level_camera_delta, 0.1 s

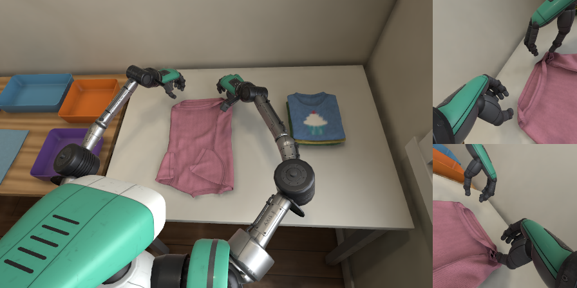R -39 800 745, -20 93 32, -49 -37 78, 30, tips 15 25 125, 21 69 125, 4 69 125, -12 69 122, -28 71 109. L -225 785 764, 5 99 9, -55 11 -83, 29, tips 15 -25 124, 21 -69 125, 4 -69 125, -12 -69 122, -28 -71 109. Base. Camera 1642, -8 84 54, 100 9 0

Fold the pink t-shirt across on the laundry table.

R503480495499499499501t500499500i500500500m500500500l500499500 L499494497501503501501t500500500i500500500m501499501r500501500l500500500
